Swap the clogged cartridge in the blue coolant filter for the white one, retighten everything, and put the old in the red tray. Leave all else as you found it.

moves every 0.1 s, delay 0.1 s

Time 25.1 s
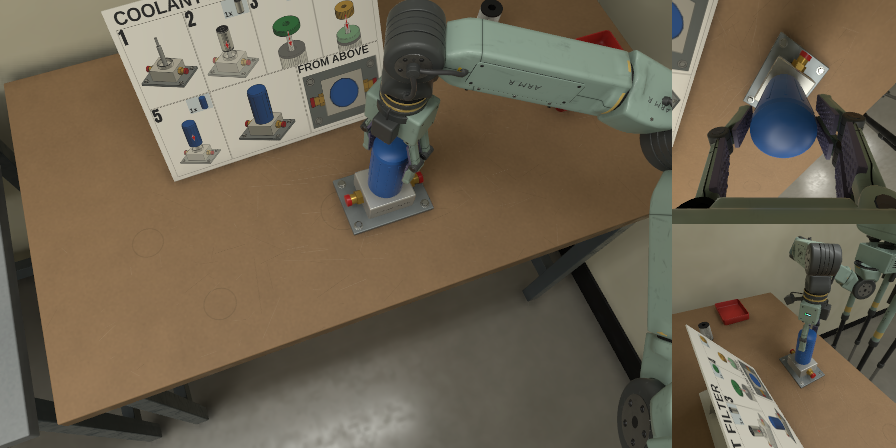C566 R525684361500600500566500425069e612638342

R500499500500513500460
R500500500500502500460
R500500500500500500460
R500500500500500500490
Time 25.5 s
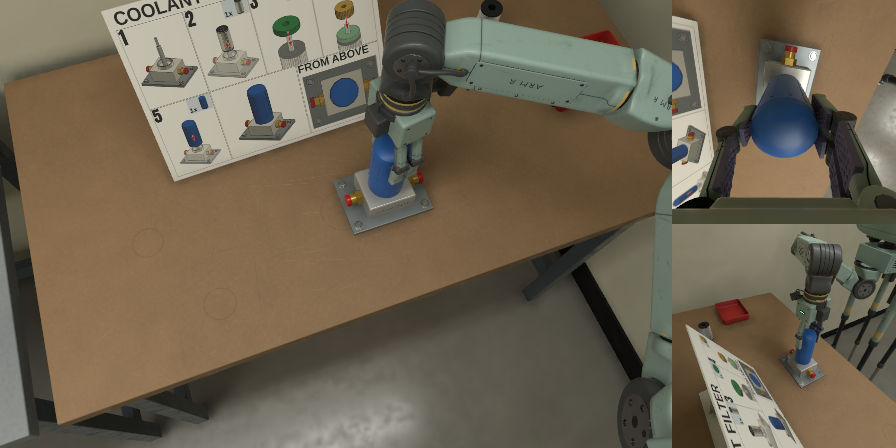C566 R525683361500600500548500413058e612637341

R500500500500500500490
R500500500500500500490
R500500500500496500500
R500500500500477500500e500510505
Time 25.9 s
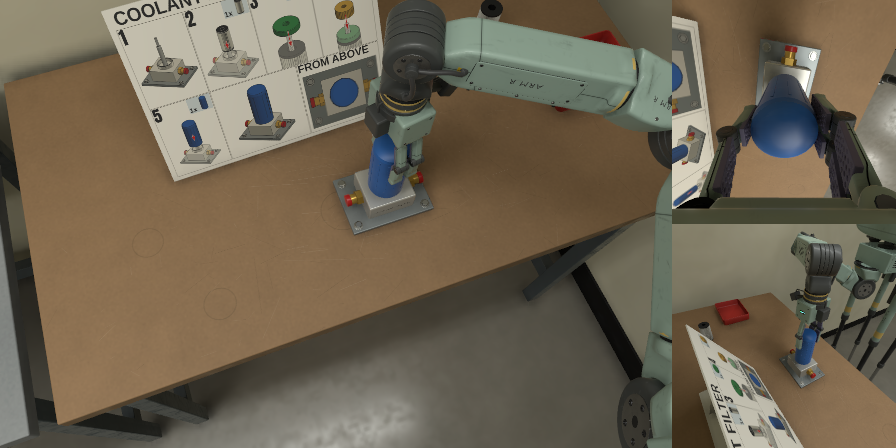C566 R525683361500600500549500413058e612637341

R500500500500456500500
R500500500500444500500
R500500500500442500500
R500499500500441500500
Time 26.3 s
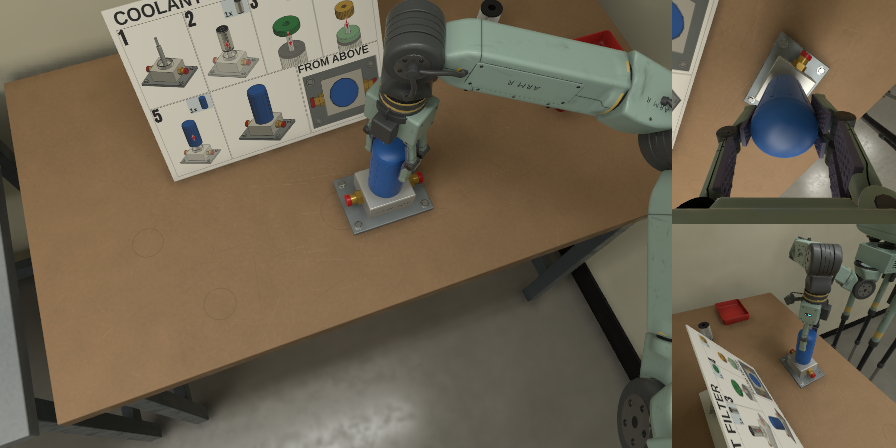C566 R525683361500600500590500457058e612643344

R500499500500441500500
R501499500500442500500
R500499501500442500500
R500499501500441500500e498507502
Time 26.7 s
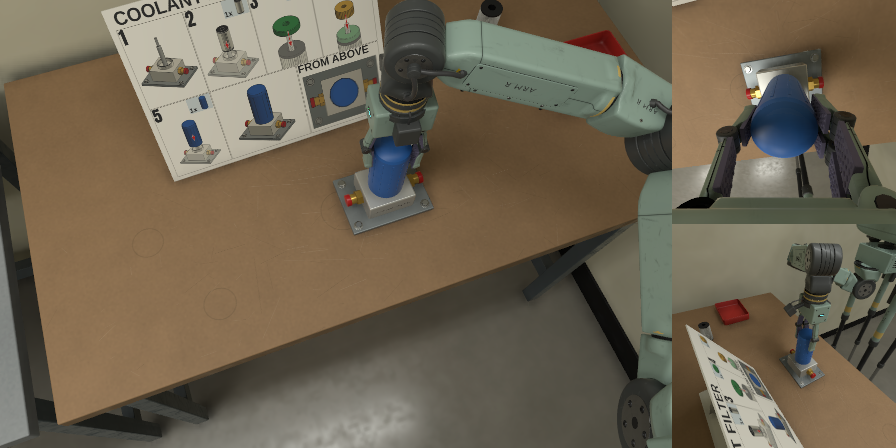C566 R525683361500600500593500538058e610648347

R500499501500442500500e499501500
R500499501500441500500
R500498501500441500500e500500500
R500498501500442500500e501497499
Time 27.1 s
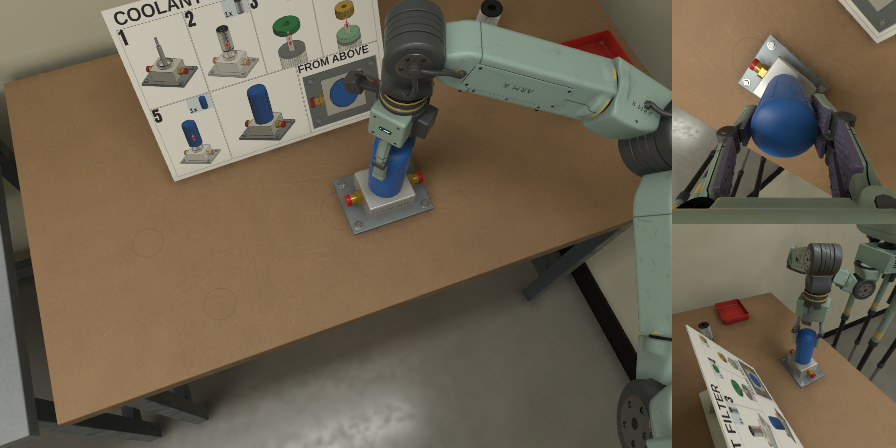C566 R525683361500600500534500594058e610650347

R500498501500441500500
R500498501500441500500e499500500
R500498501500442501500e501497499
R500498501500442501500
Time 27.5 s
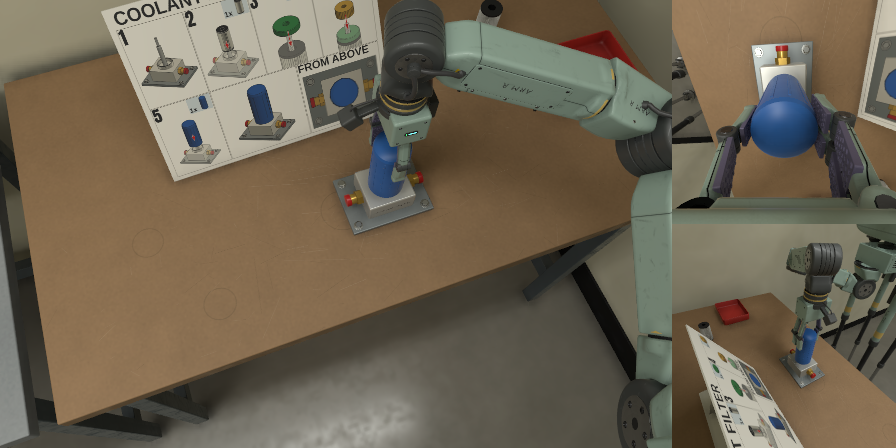C566 R525683361500600500453500588058e610649347

R500498501500442500500e501495498
R500497501501441500500
R500497500501441500500
R500497500500441500500e500498499
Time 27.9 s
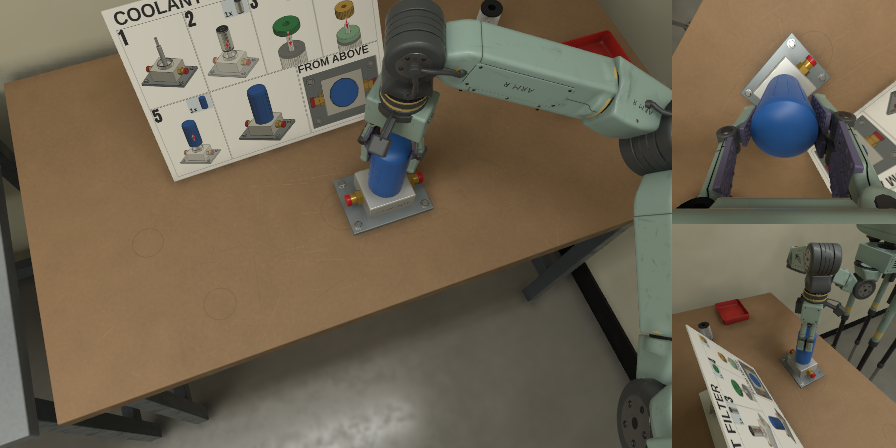C566 R525683361500600500403500525058e610650347

R500497500500442500500
R500498500500443500500e499500500
R499500500500445500500e501497499
R500499500500465500500
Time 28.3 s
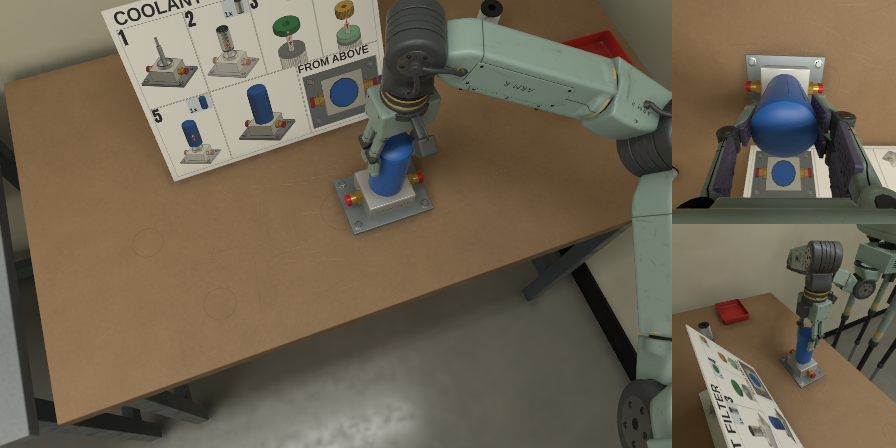C566 R525682361500600500416500445058e610649347

R500497499e501495498
Re501496498
hold
hold
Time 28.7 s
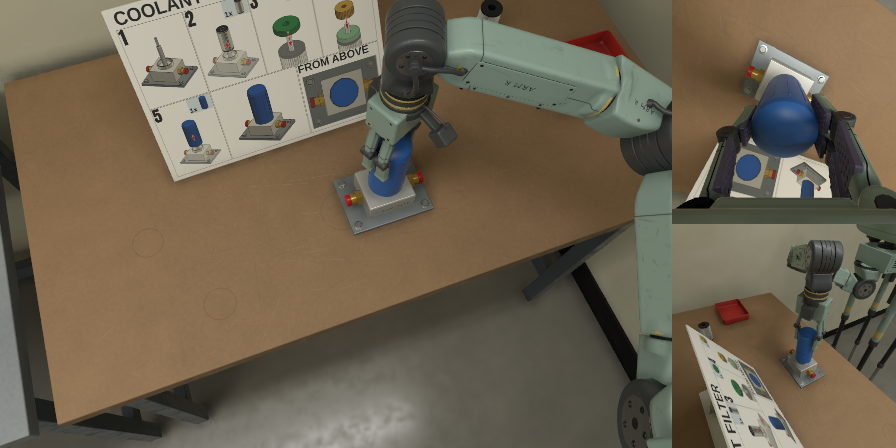C566 R525682361500600500430500429058e610647346

R500493500
R500484500
R500472500
R500463500
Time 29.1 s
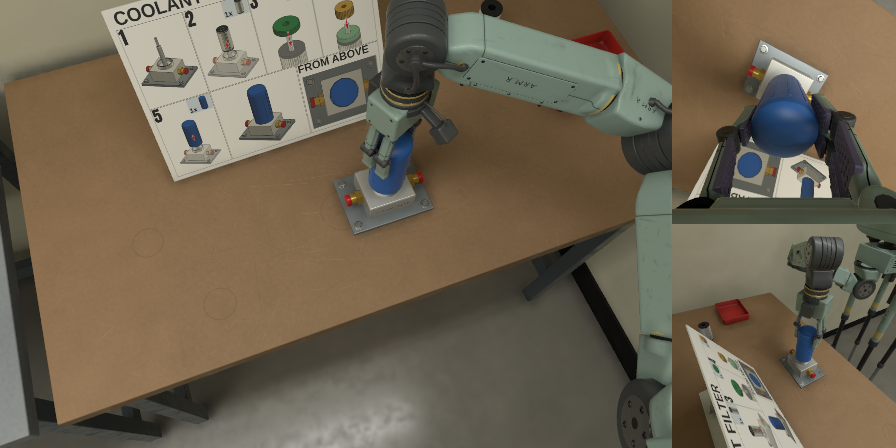C566 R525678361500600500429500429058e609645345

R500455500
R500453500
R500460499
R500471500
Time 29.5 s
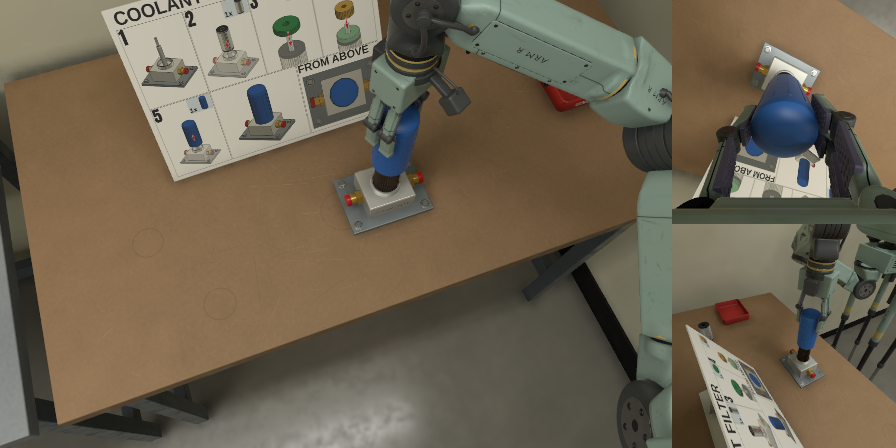C566 R525659361500600500429500429058e604636341

R500486500
R500495500
hold
hold
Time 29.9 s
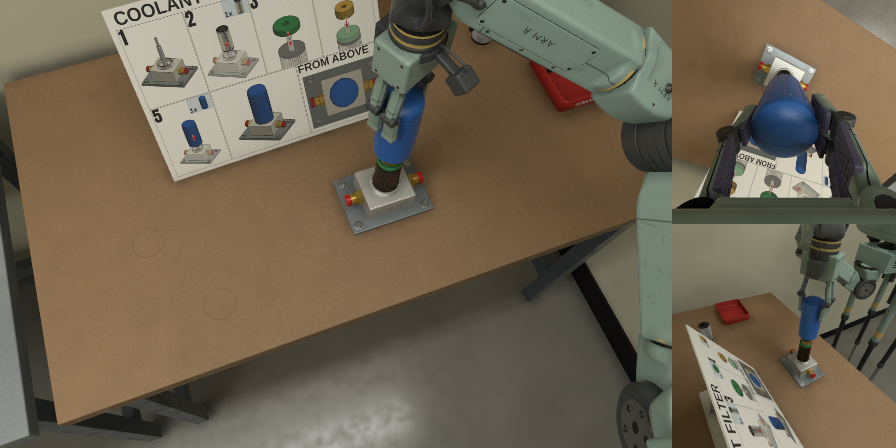C566 R525654361500600500429500429058e602634340

hold
hold
R500501501
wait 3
R493500494500508500500
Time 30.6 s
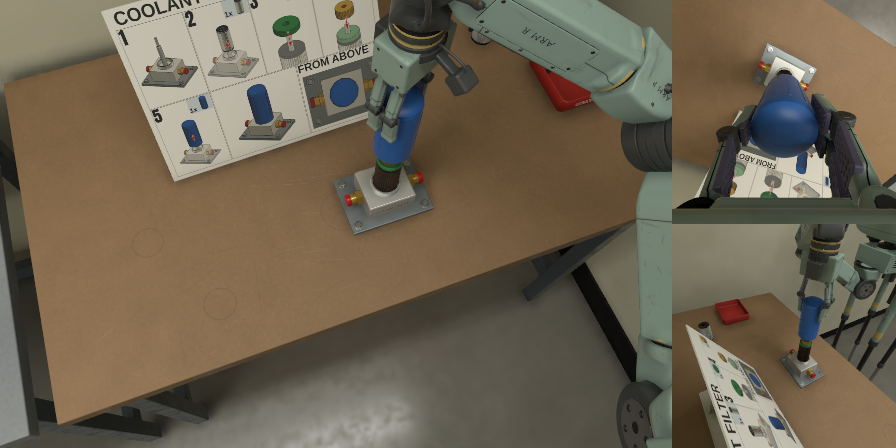C566 R525654361500600500429500429058e603635340

R485500486500519500500
R474499477500532500500
R466500470500543500500
R463506468500550500500
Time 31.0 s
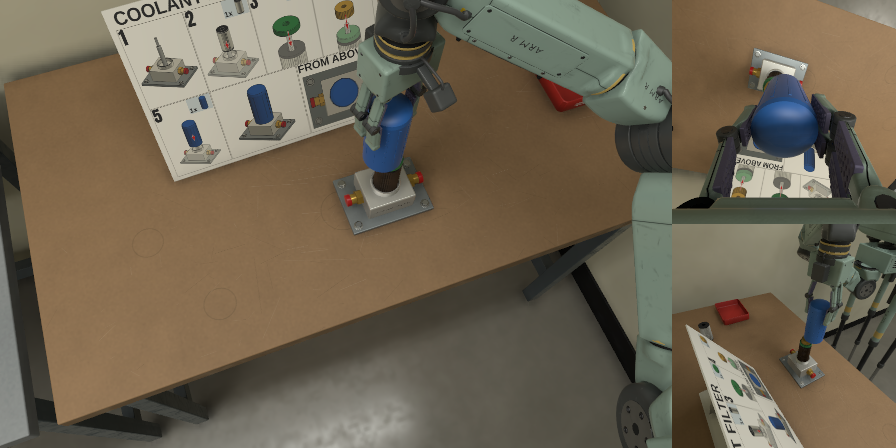C566 R518654354500600500410500456058e596631337

R466515470500553501500e479499495
R472528476500555501500e486506501
R478541481500556501500e491515507
R482548485500555501500e494519510
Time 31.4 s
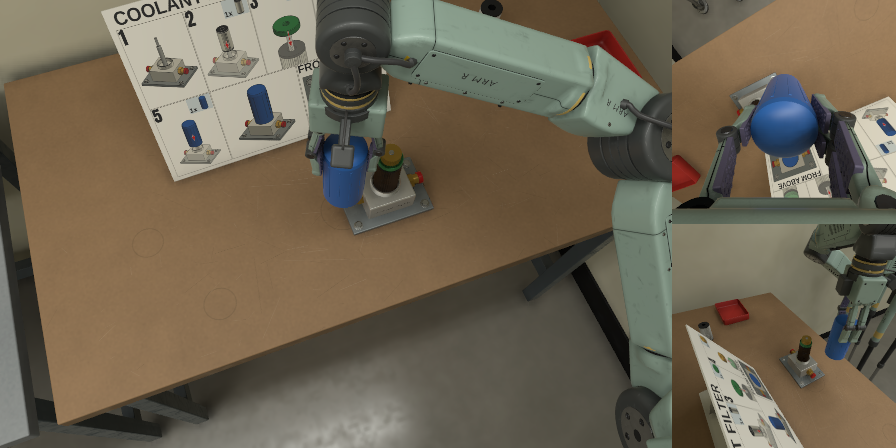C566 R505660344500600500402500521058e589631336

R484551486500554501500e495519510
R486549487499551501500e494523511
R487547488499547501500e494521509
R491540493500532500500
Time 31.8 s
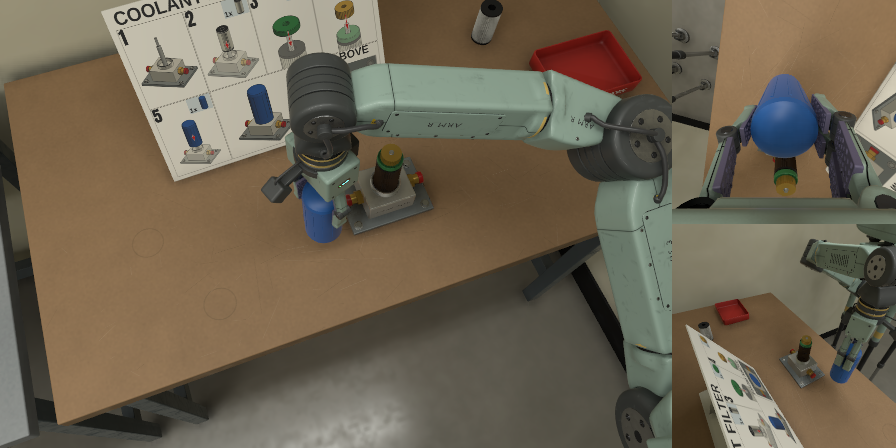C566 R498683337500600500451500587058e586642340

R495533496500518500500
R499522498
R500515500
R500506500
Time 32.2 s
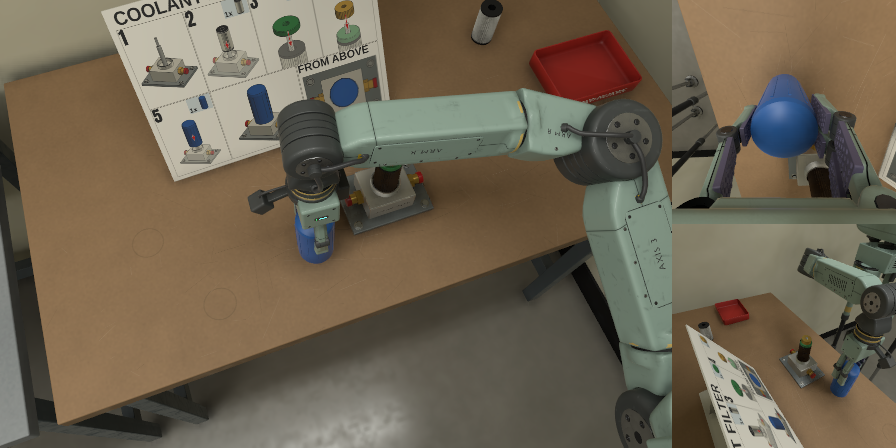C566 R496696336500600500472500596058e586645342

hold
hold
R500502500500500500522
hold
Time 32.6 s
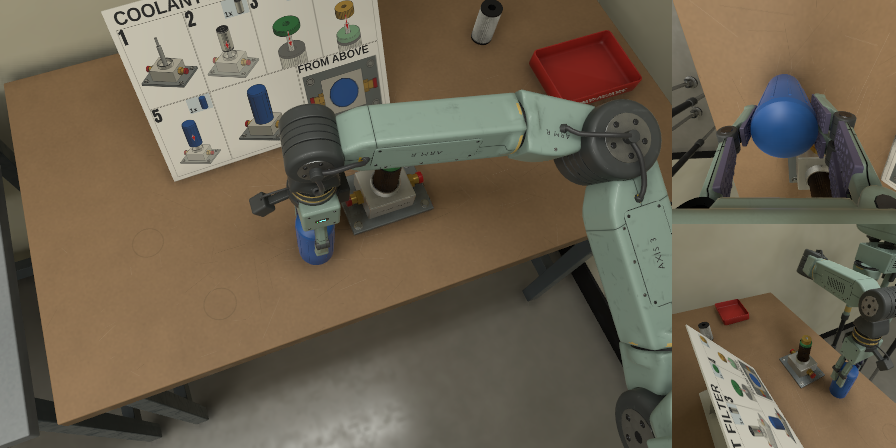C566 R496697336500600500472500596058e586645342

hold
hold
hold
hold
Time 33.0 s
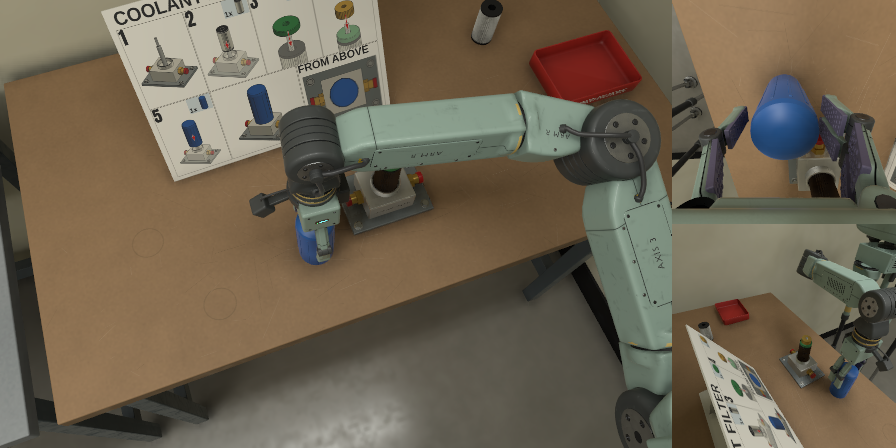C566 R496697336500600500472500596080e586646342

R500494500
R500483500
R501470501500504500500
R504460503500512500500
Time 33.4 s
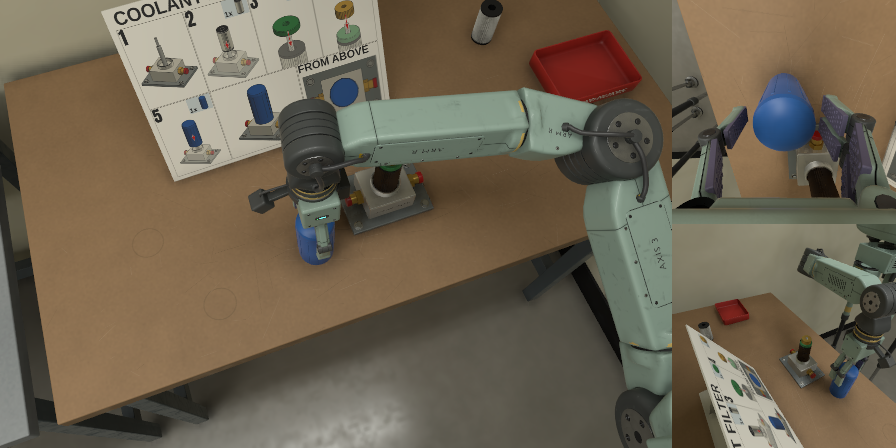C566 R496693336500600500473500596080e586644341

R508462507500526500500e504487495
R513473511500542500500e509493499
R516485514500552500500e513496501
R518488516500557500500e515497502
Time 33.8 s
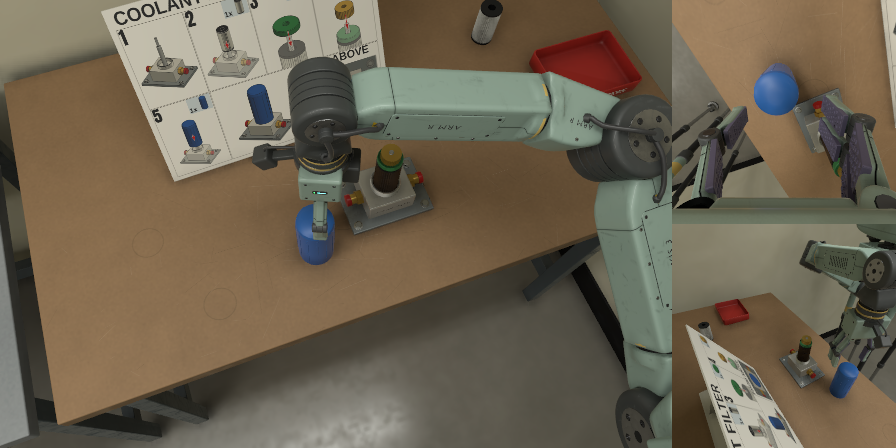C566 R500679339499600500517500599080e587639339

R518488515499557500500e515494501
R518489515499557500500e514498502
R518490516500558500500e515495500
R518492516500556499500e514496500
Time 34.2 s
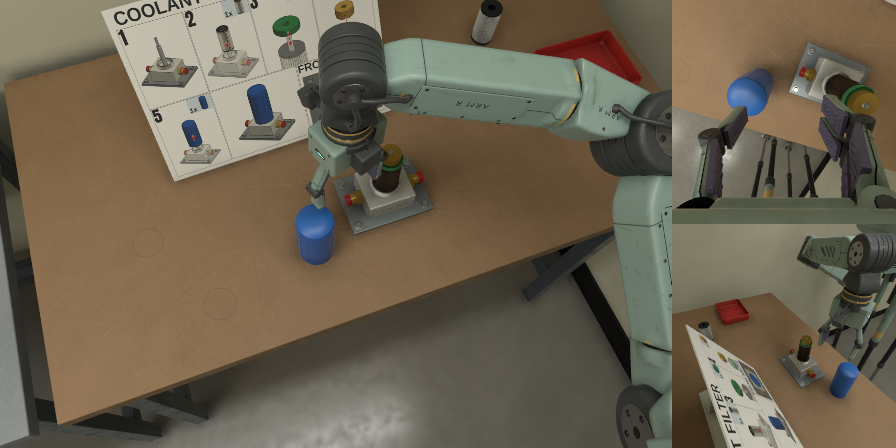C566 R508674346499600500588501547080e596637340

R519492516500557499500e515497501
R518494516500556500500e515496500
R519497517500557500470e517495499
R520498517500558500500e516501502
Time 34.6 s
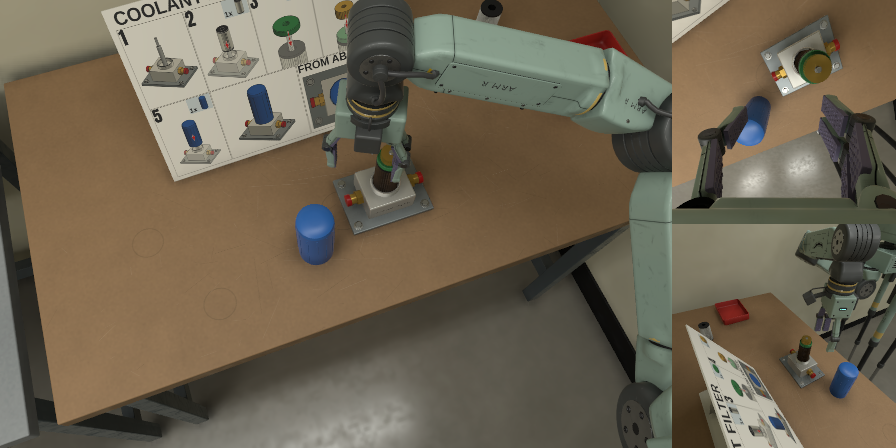C566 R516672353500600500595500468080e602635340

R519499516500556500500e515503503
R518500516500553500500
R515500513500545500500
R511500509500532500500
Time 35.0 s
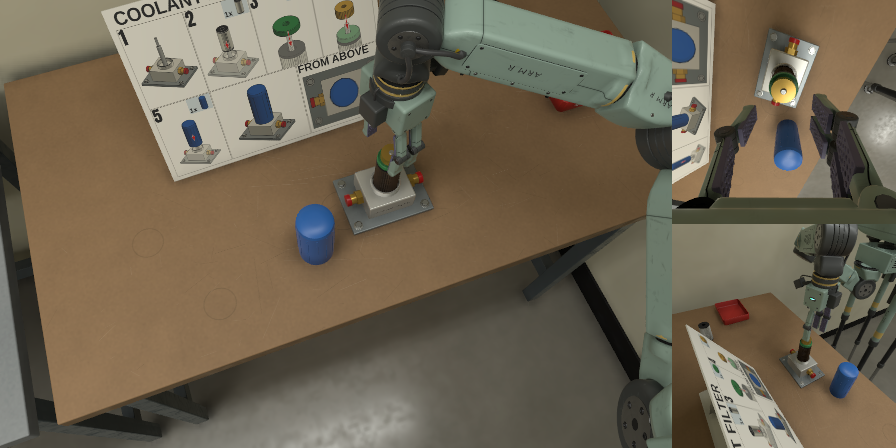C566 R523671359499600500547501412052e609634340

R507500506500519500500
R503500503500508500500
hold
hold
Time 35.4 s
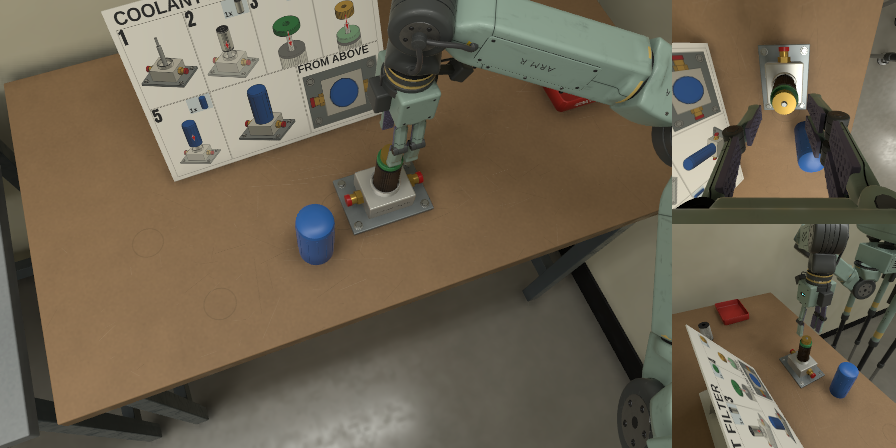C566 R525671361499600501531501405050e610633339

R499509500500500500496
R500518500
R500523500
R500520500499500500460
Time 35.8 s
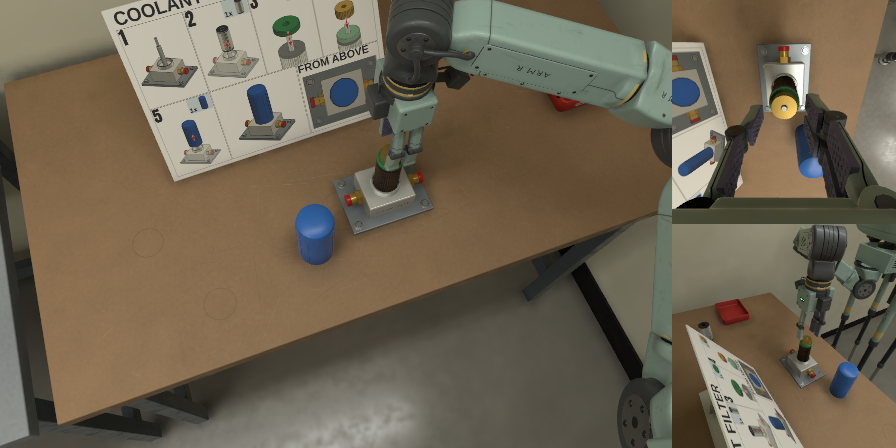C566 R525677361500600501531501405046e611635340

R500512499499500500460
R500505500500500500460
R500500500500500500464
hold
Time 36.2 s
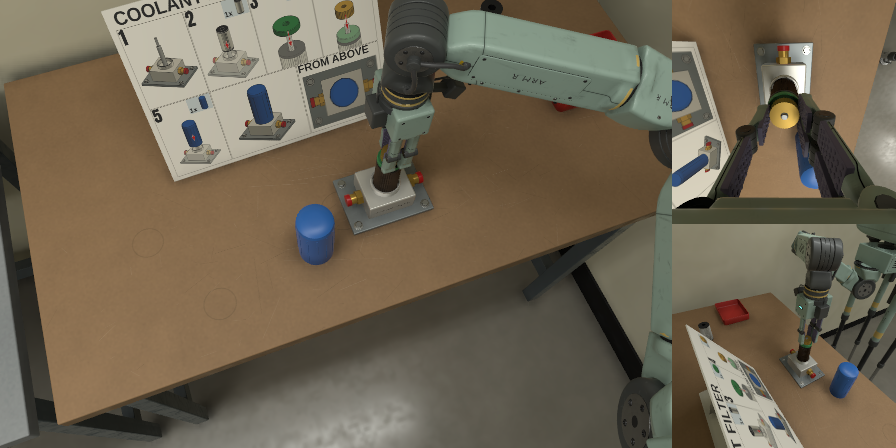C566 R525681361500600500531500405031e612636341

hold
hold
hold
R500500499500496500500
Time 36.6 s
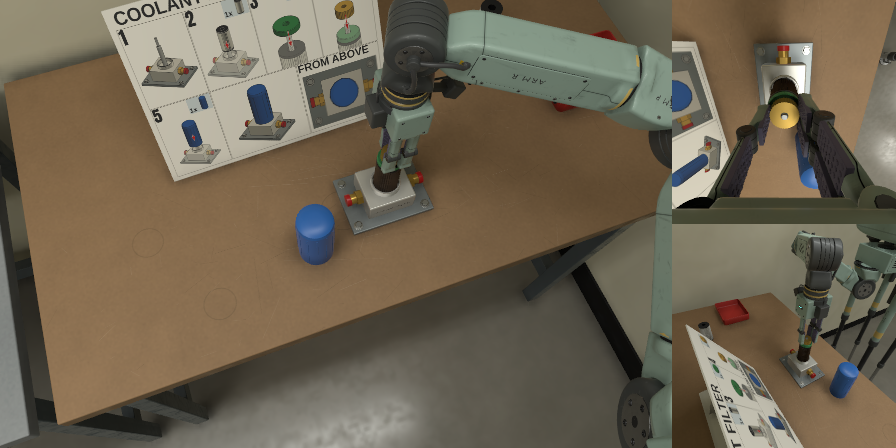C566 R525681361500600500531500405030e612636341

R500500500500475500500
R500500500500452500500
R500499500500439500500e497519509
R500499499500437500500
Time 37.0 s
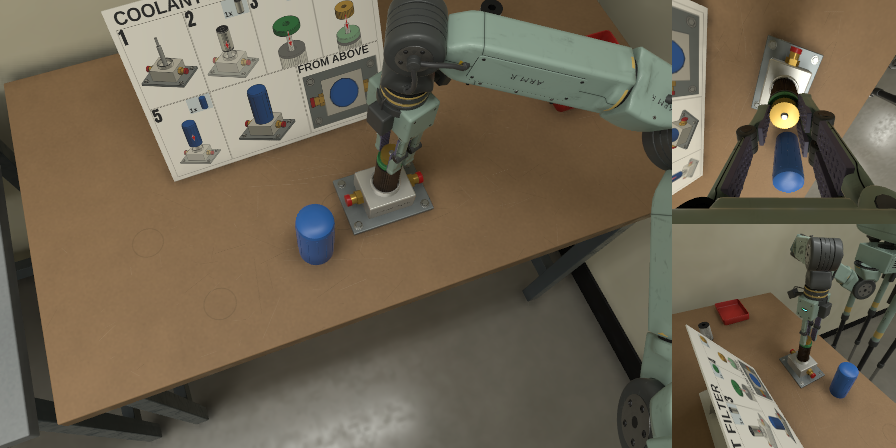C566 R525680361500600500576500435030e611641343

R500499500500436500500
R500499500500437500500
R501500500500438500500
R501500500500436500500
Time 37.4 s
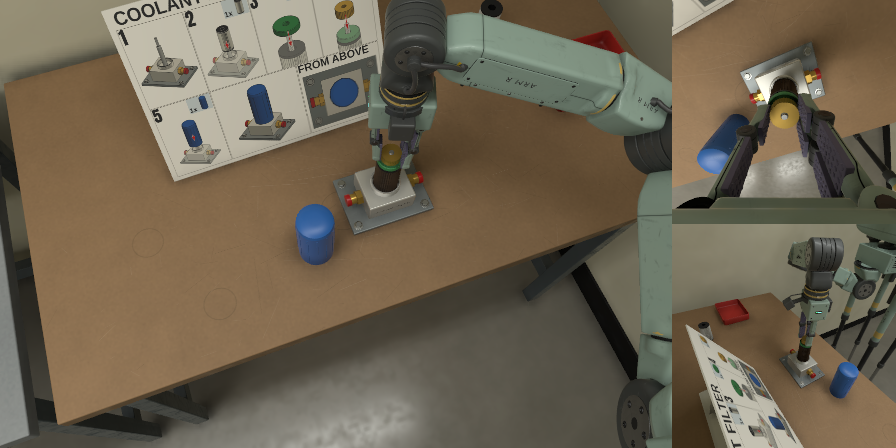C566 R525680361500600500598500519030e610647346

R500500500500436500500e499505502
R500500500500438500500
R500500500500438501500e501500500
R500500500500437501500e502497499
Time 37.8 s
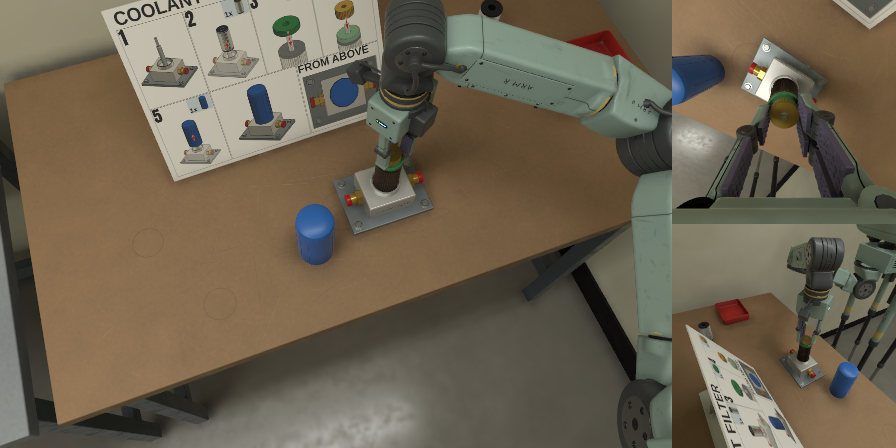C566 R525680360500600500545500589030e609649347

R500500501500438500500
R500500501500438500500e501498499
R500500501500438500500
R500500501500437500500e500500500
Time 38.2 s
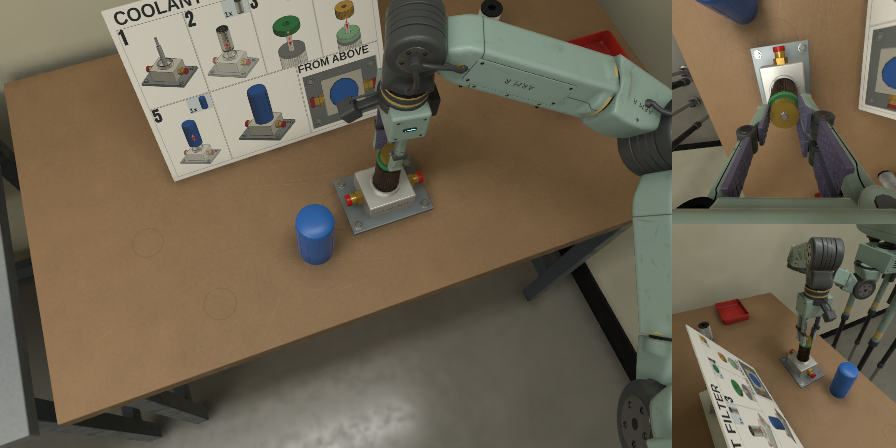C566 R525680360500600500459500591030e609648346

R500499500500438500500e501497499
R500500500500438500500
R500499500500438500500e500500500
R500499500500436500500e500498499
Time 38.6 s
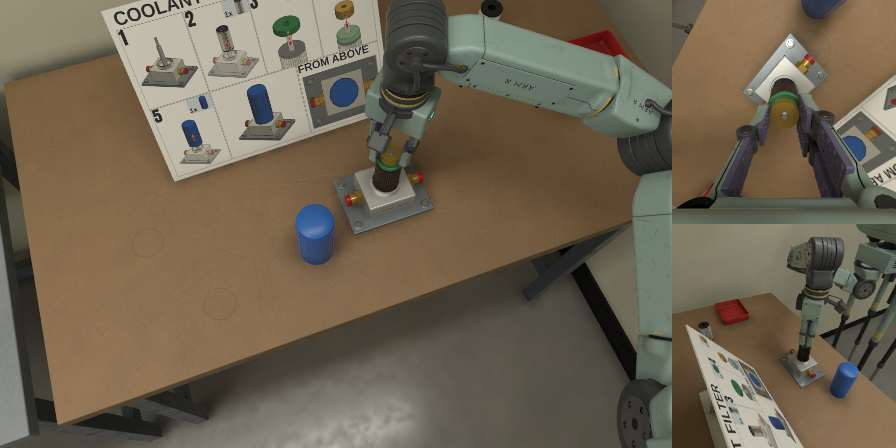C566 R525680361500600500403500525030e609649347

R500500500500437500500
R500500500500438500500e500499500
R500500500500437500500e500498500
R500500500500441500514
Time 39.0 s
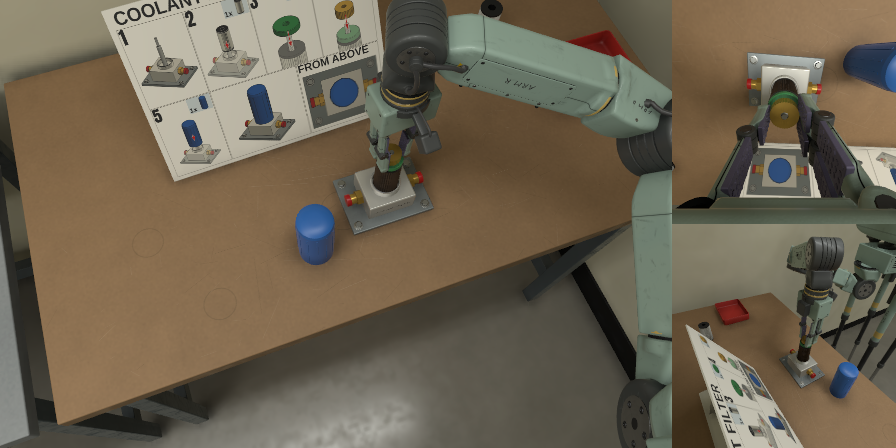C566 R525680361500600500420500440030e610648346

R500500500500461500512
hold
hold
R499500500500504500500
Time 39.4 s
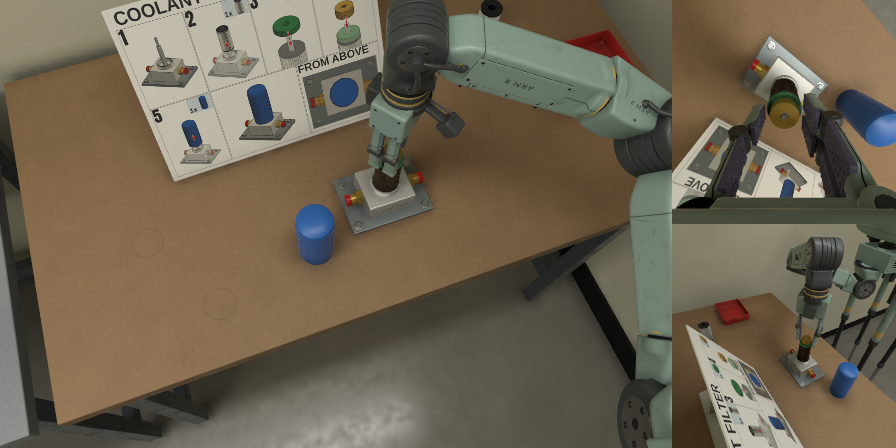C566 R525680361500600500445500417042e609650347

R500500500500525500500
R500500500500548500500
R500499500500561500500
R500499500500562500500
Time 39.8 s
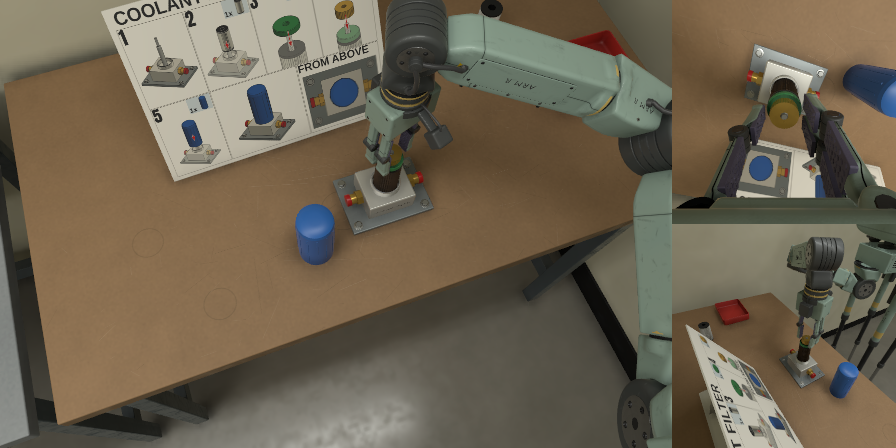C566 R525680361500600500409500459042e610646346

R500500500500562500500
R500500500500562500500e504483492
R501500500499562500500
R501500500500562501500e502493497
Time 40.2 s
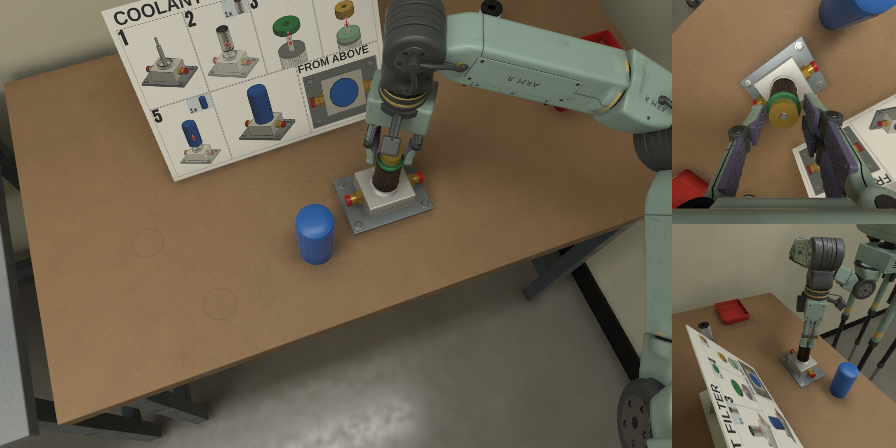C566 R525680361500600500406500535042e611642344

R500500500500563501500
R499500500500564500500e499500500
R500499500500562500500e499500500
R500500500500561500500e500502501
